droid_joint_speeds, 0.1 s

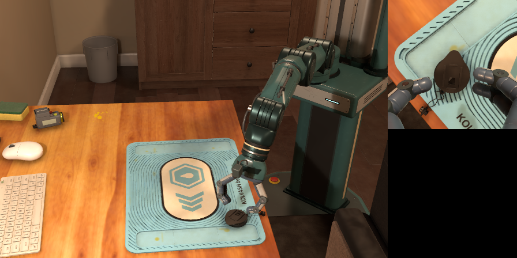R joints -20 5 68 36 -7 53 97, 731 175 44, 42 1 -91, 19 -98 8, 43, tips 0 -29 110, 10 28 112, -10 28 112. Torso joints 558. Camera 1485 682 798, -65 -55 -52, -65 76 1

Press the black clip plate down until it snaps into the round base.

[-0.15, 0.19, -0.85, 0.93, 0.01, -0.08, -0.03, 0.24, 0.000, -0.067, 0.023, 0.000, 0.025, -0.002, 0.000, 0.025, -0.002, 0.000]
